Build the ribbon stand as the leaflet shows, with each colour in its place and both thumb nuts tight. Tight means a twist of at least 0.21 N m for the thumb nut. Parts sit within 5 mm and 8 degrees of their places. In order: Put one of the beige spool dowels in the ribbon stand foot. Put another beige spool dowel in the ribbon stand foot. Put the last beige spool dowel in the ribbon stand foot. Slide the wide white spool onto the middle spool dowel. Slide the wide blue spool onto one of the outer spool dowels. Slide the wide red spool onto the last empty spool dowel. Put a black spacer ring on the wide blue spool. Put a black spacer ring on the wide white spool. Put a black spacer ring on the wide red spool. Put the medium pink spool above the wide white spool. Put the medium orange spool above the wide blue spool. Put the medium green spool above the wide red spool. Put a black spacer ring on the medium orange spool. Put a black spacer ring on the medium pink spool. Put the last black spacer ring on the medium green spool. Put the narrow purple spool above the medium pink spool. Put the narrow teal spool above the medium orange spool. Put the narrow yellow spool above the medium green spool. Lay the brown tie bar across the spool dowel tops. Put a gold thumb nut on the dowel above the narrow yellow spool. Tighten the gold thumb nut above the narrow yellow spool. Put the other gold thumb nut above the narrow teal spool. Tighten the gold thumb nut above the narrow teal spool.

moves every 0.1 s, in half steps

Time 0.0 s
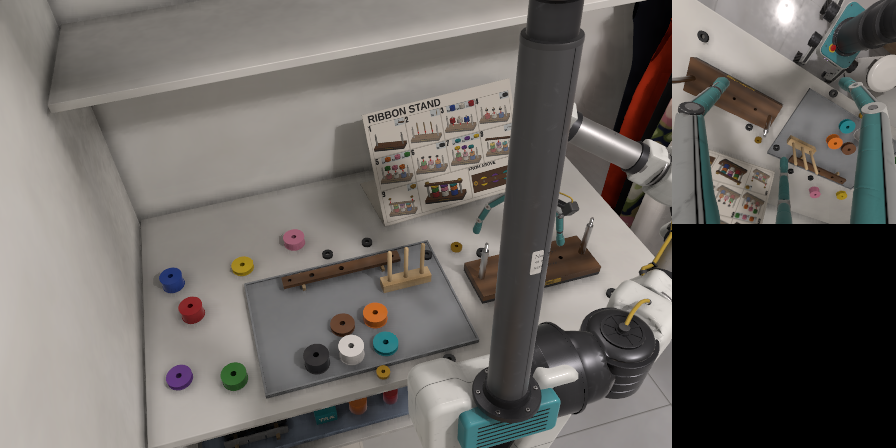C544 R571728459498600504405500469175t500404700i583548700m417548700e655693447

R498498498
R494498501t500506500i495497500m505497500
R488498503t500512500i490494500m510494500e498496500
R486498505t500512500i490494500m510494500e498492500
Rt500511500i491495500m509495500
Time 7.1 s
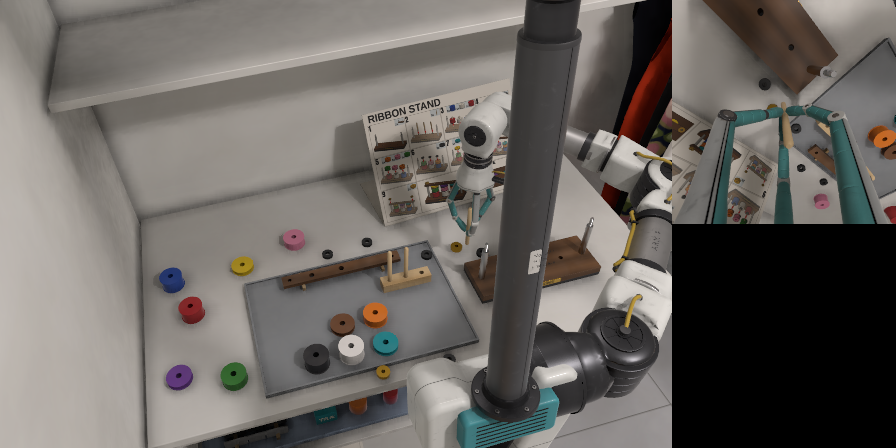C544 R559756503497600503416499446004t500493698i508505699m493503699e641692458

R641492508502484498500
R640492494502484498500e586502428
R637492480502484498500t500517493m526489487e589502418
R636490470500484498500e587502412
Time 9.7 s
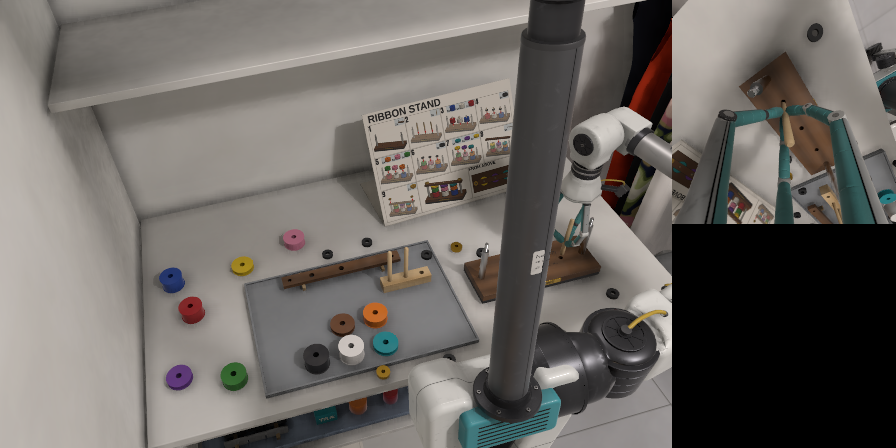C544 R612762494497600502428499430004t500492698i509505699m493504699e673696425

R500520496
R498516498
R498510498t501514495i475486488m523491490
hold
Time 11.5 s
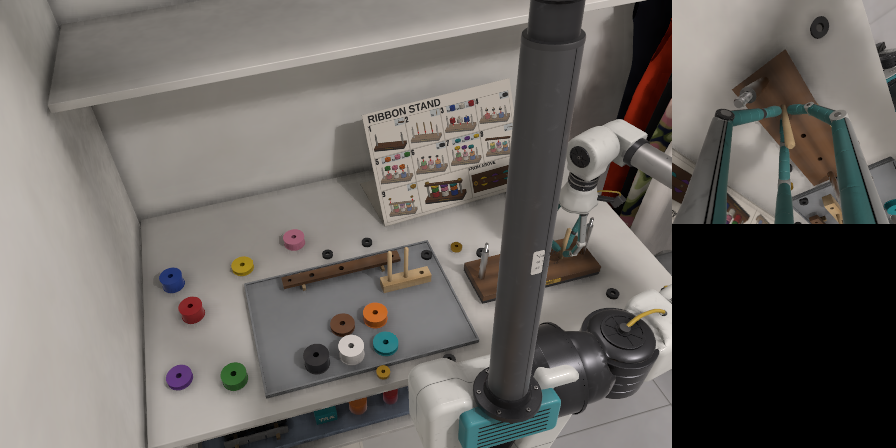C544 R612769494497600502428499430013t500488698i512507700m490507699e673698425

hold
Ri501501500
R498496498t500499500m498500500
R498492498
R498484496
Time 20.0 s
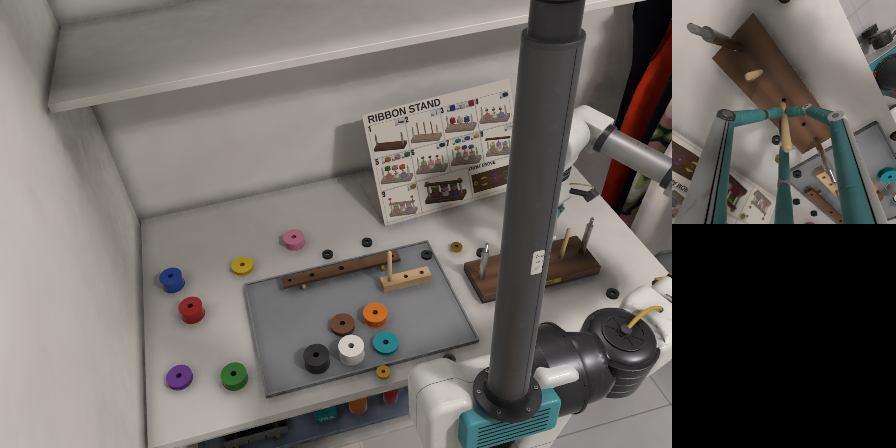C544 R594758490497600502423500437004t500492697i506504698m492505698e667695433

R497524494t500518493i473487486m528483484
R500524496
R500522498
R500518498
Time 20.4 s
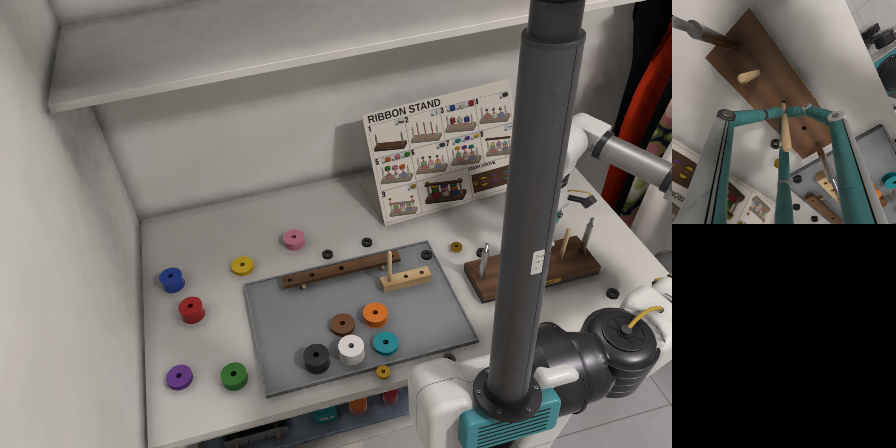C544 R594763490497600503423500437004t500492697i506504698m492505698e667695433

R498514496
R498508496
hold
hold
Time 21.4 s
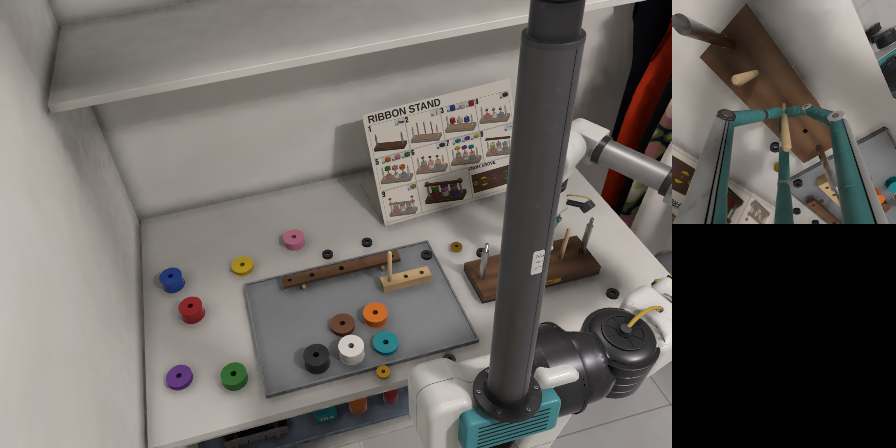C544 R594766490497600503423500437004t500492697i506504698m492505698e668696433

R500514498t500513495i479490490m522487489
R500512496t500505498i493497497m508495497
Rt500499500i501500500m499500500
R498504496t500499500i501501500m499501500
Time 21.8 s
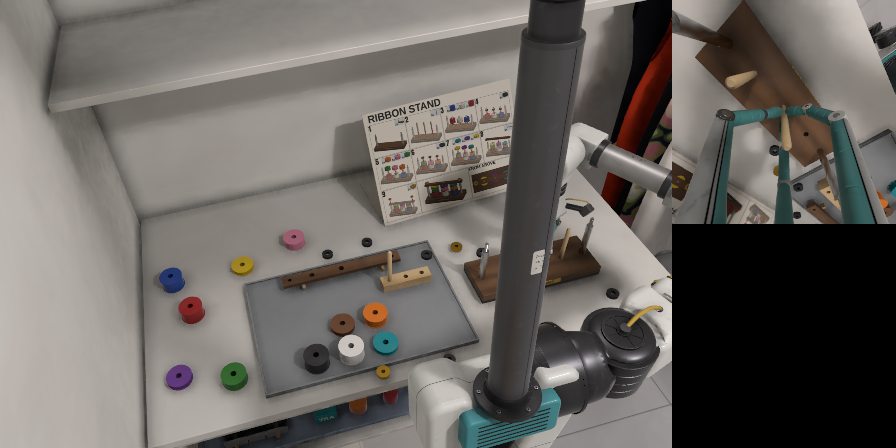C544 R594768490497600502423500437006t500491697i508505698m491505698e668697433

R498500498t500499500i501501500m499501500
Rt500498500i501501500m499501500
Rt500496500i503502500m497502500
Rt500497500
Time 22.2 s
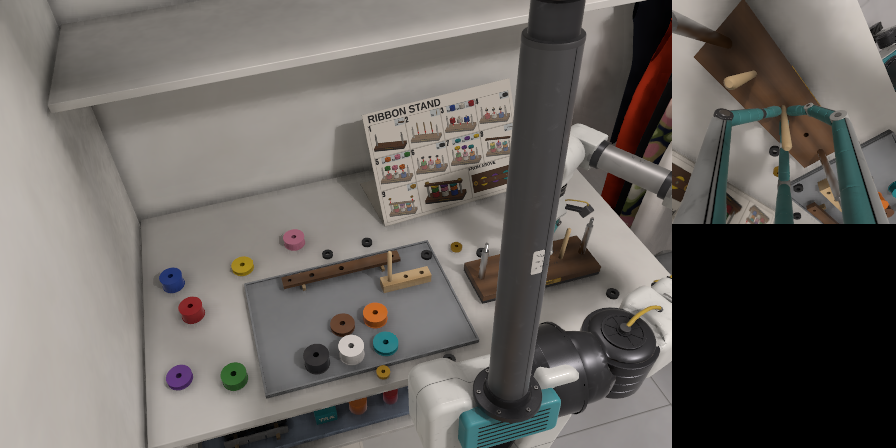C544 R594769490497600503423500437012t500488698i510506698m489507698e668697433

Rt500497501i504502501m497502501
R498494498t500497502i504502501m497501501
R498490498t500497502
R498472498t500498500i502501500
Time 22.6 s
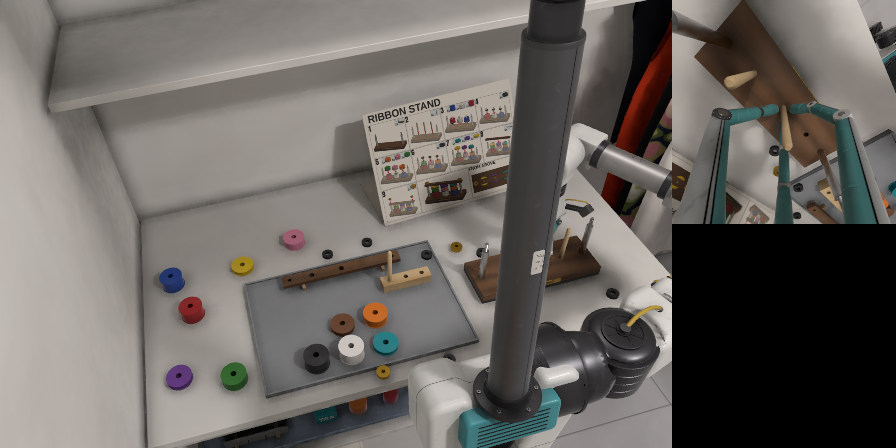C544 R594768490497600503423500437021t500483700i514509699m485508699e668697433

R498446496t500498500m499501500
R498414496i501500500
R498388496
R494372497
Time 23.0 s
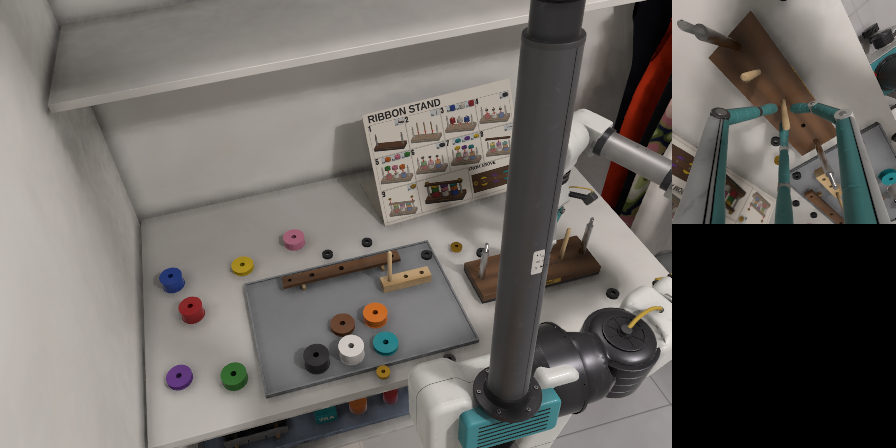C544 R594757490497600503423500437024t500482699i515509699m484509699e667694433

R486368495500500500500
R461386493e471462533
R425418491e456464548
R395456491
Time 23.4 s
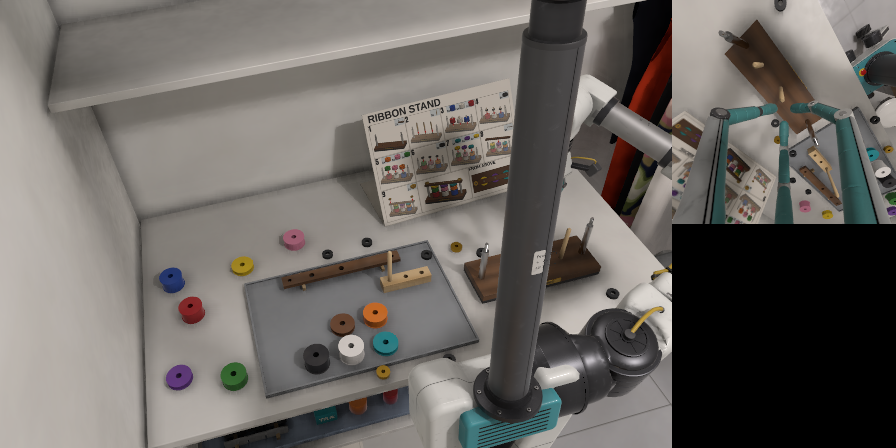C544 R591740490497600503423499437024t500482699i516509699m484509699e663688438

R375486489
R366506488t500497500i503502500m497501500
R366516486
R364518484m498501500e421494563
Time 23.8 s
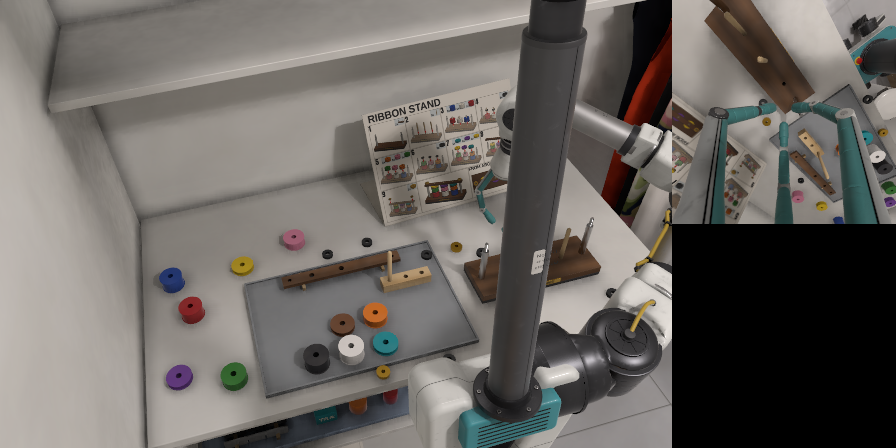C544 R568738488498600503423500437029t500479700i518510699m482510699e650686450

R364518486e413492562
R364516486e409490558
R364516488
R364516488
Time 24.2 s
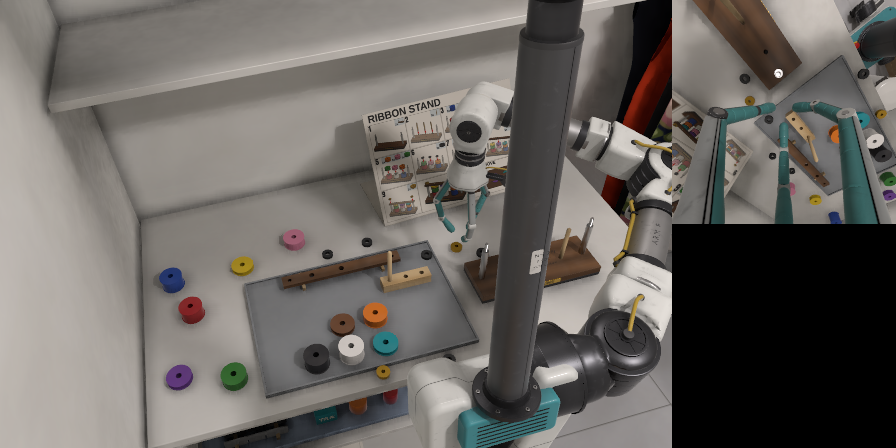C544 R546741486498600503423500437030t500479699i518511699m482510699e634684461

R364518488
R364516488
R368516487
R381514488
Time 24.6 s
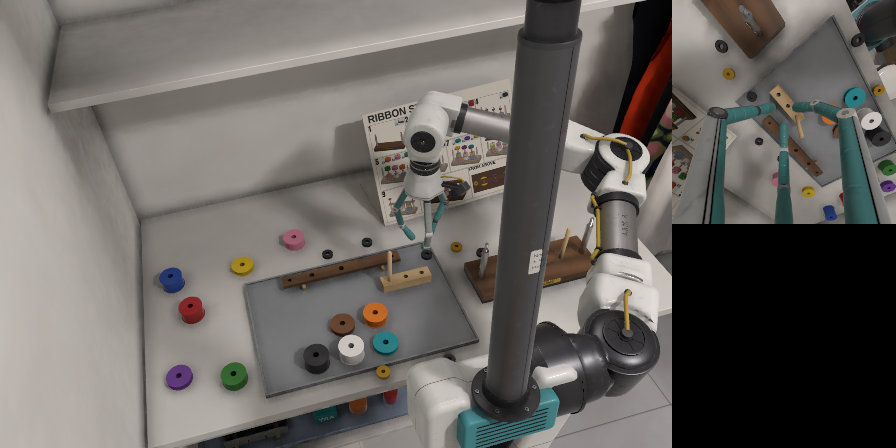C544 R524744484498600502423500437030t500479699i518511699m482510699e615684468

R401512489
R427508492
R455504494
R476502496
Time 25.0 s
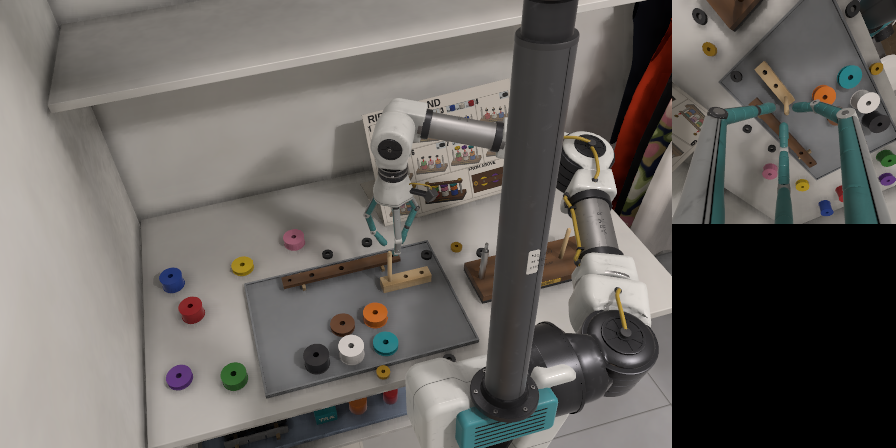C544 R510746483498600503423500437030t500479700i518511699m482510699e602684471

R488500497
hold
R496498498
hold
hold
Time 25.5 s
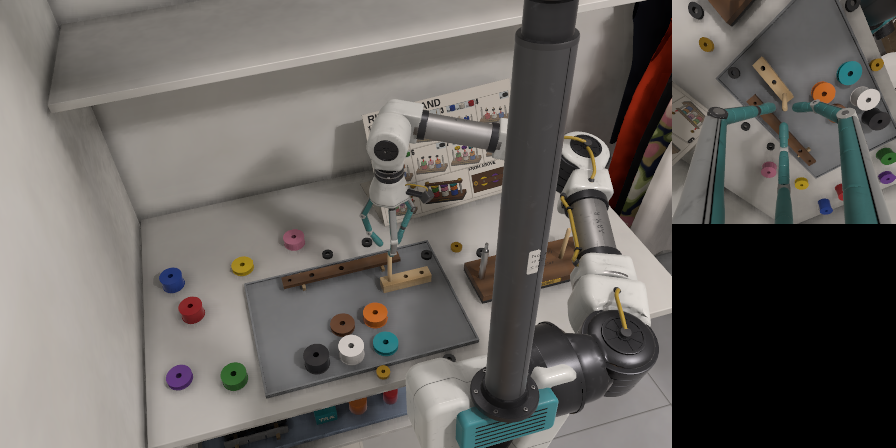C544 R508746483497600503423500437030t500479699i518511699m482510699e601684471

R496522496
R495550494
R495580494
R498592498
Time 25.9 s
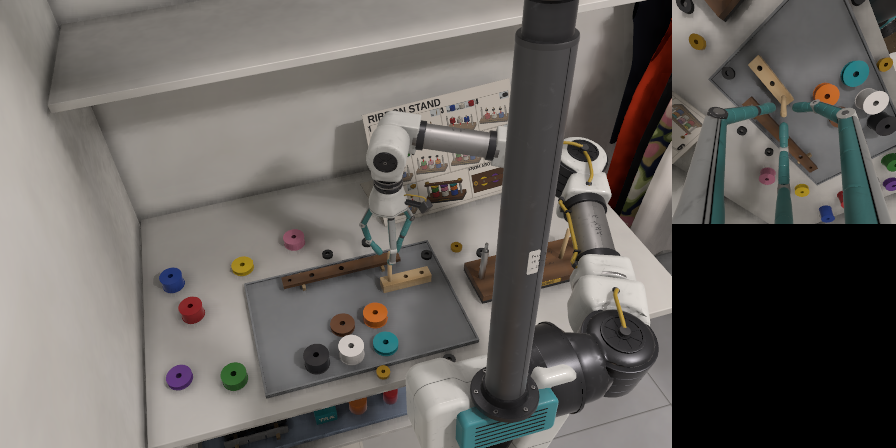C544 R508755483497600503423500436030t500479699i518511699m482510699e601687471

R500590498
R500580498
R500556496
R498532496
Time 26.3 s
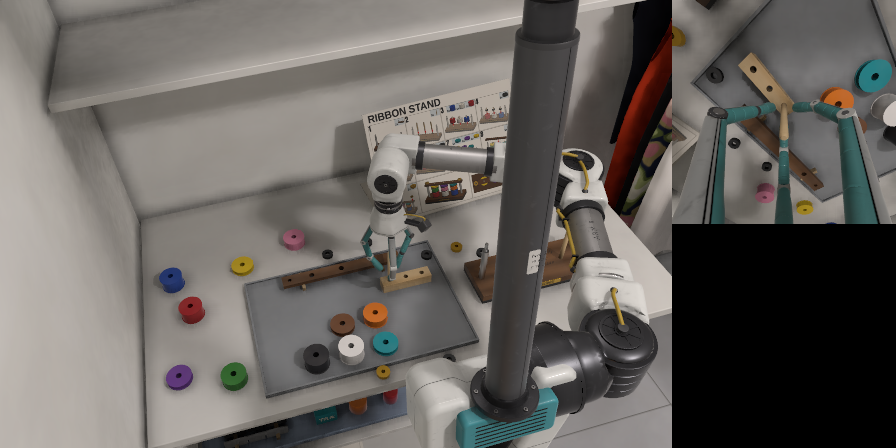C544 R508767483497600503423500437030t500479700i518511699m482510699e602694472

R498512496
hold
R498500498
hold
hold
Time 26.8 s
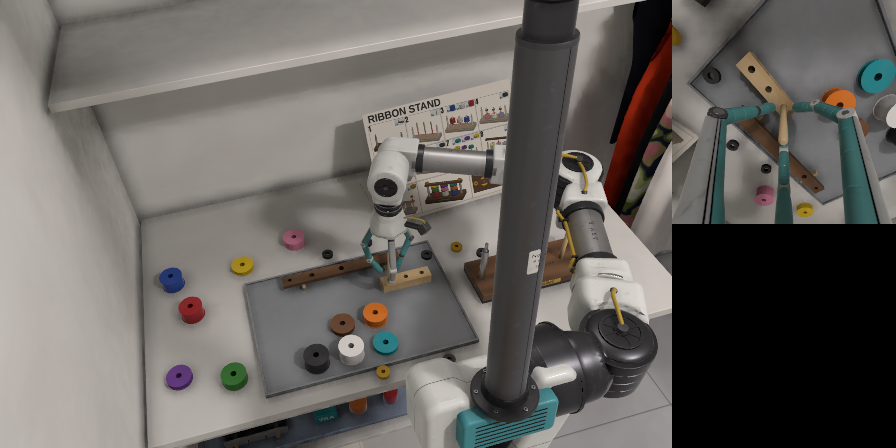C544 R508769483497600503423500437030t500479700i518511699m482510699e602695472

R500500498t500506500i496498500m505498500
Rt500511500i491495500m510495500
Rt500511500i490494500m510494500
R500500498t500504499i495497499m505497499
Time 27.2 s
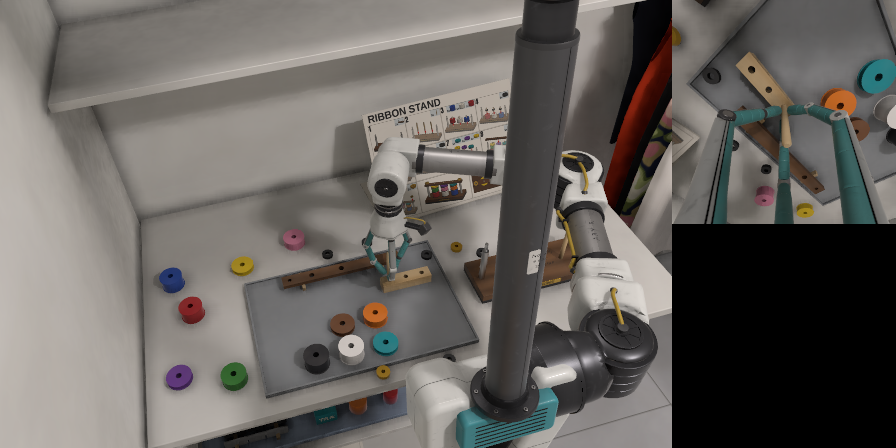C544 R508769483497600503423500437009t500490700i510506699m491505700e602696472

Rt500512496i486492495m514492494
R500498498t500519492i477487489m523487489
R500490498t500523490i472484485m528484485
R500480498i472483485m528484485
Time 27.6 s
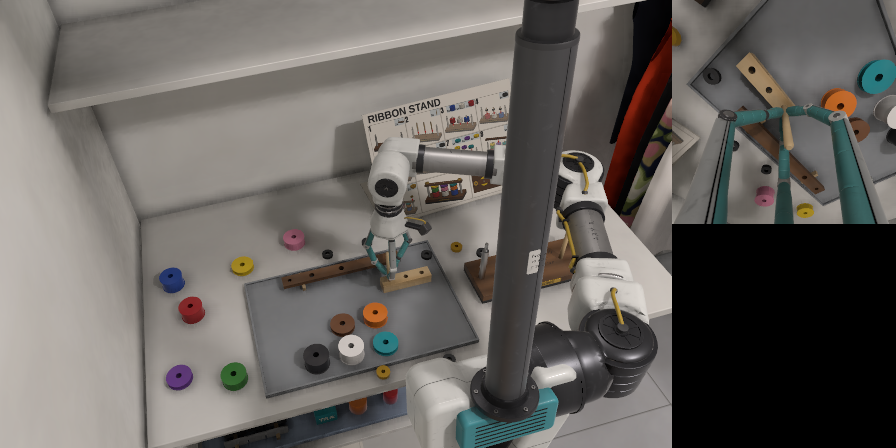C544 R508769483497600503423499437004t500493698i508505698m493504698e602696472

R502456500i471482485
R512436505e512466497
R542428522
R576432542
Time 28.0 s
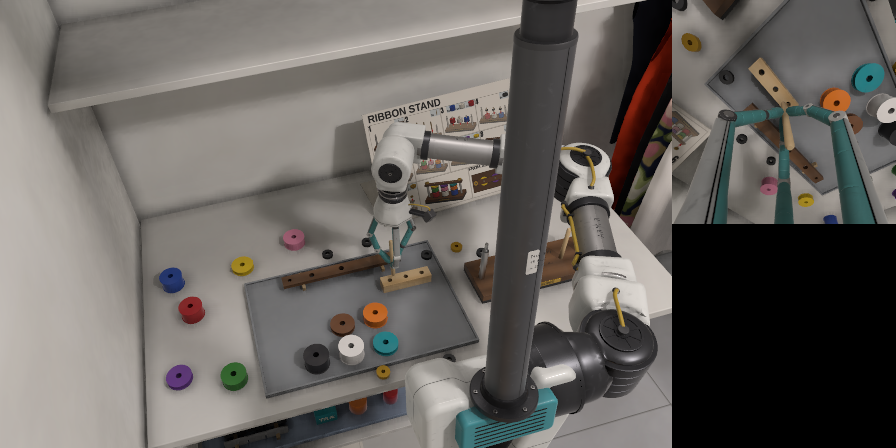C544 R512759485497600503423500437004t500493698i508505698m493504698e604691471

R601440555500498500500
R614444558
R619446548
R621446534
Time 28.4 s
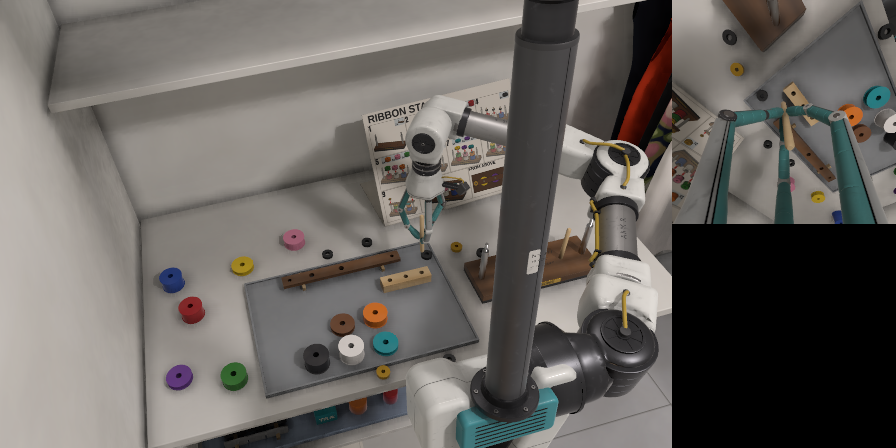C544 R531750495496600503423499436004t500493698i508505698m493504698e618688468

R624446515
R626448497t500520492m529485486
R627450481
R628452467e605492437
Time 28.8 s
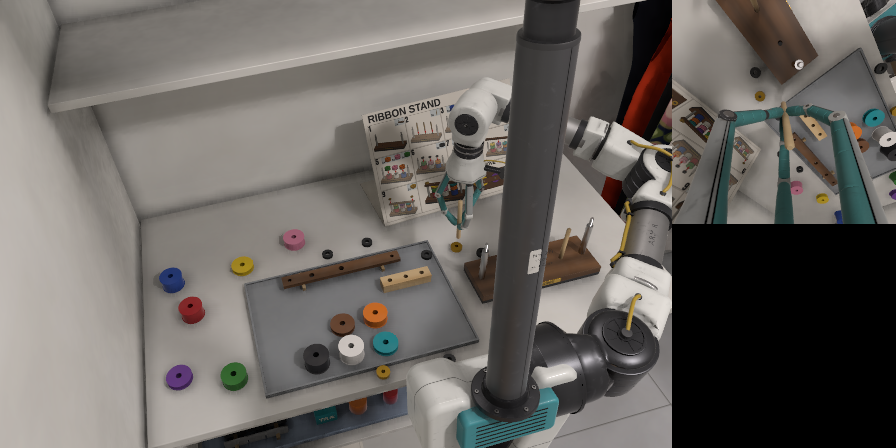C544 R552742495496600503423499436004t500493698i508505698m493504698e635686460

R627468457e606498428
R622492453
R605534457
R581572465
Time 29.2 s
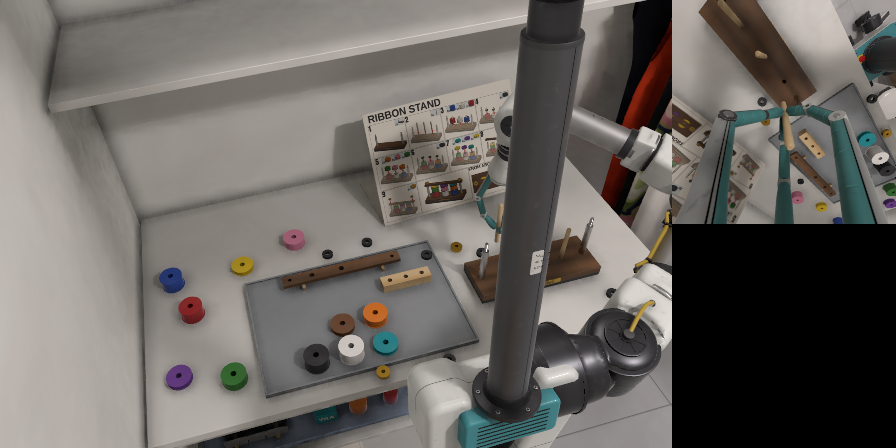C544 R571743488496600503423499436004t500493698i508505698m493504698e652687448

R548586476
R523580486
R505556494500498498500
R500534496
